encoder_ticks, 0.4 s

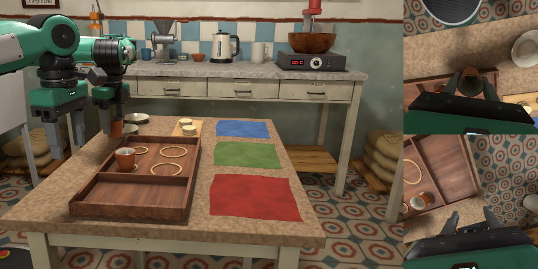R joints 88 17 -79 90 -92 100 -118, 593 -8 140, 0 0 -100, 18 -98 0, 60. L joints 84 58 -82 121 89 -94 62, 488 262 85, -1 -1 -100, 0 100 -1, 52. Torso joints 532. Base. Camera 1058 -435 373, -37 87 -34, 92 39 1
3050,2244,1153,3070,999,3191,706,60,3001,2711,1115,3424,3061,979,2755,52,532,0,0,2048

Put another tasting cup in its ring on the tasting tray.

3049,2244,1153,3072,998,3191,707,60,2994,2687,1106,3298,3037,995,2653,49,533,0,0,2048
